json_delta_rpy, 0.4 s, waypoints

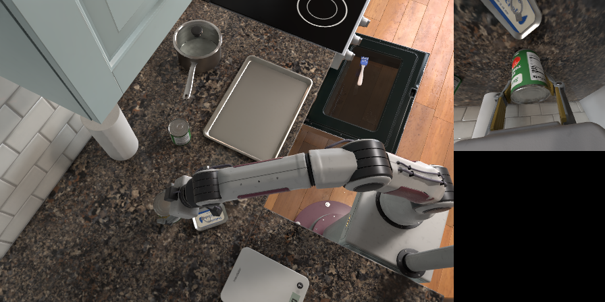R 682 381 95, 47 17 -87, -35 94 0, 74. Camera 419 516 1083, 17 -35 -92, -89 -45 1

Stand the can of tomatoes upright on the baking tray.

{"arm": {"position": {"x": -4.6, "y": -26.5, "z": 30.4}, "rotation": {"roll": 0.0, "pitch": 0.0, "yaw": -1.1}, "grip": 0.42}}
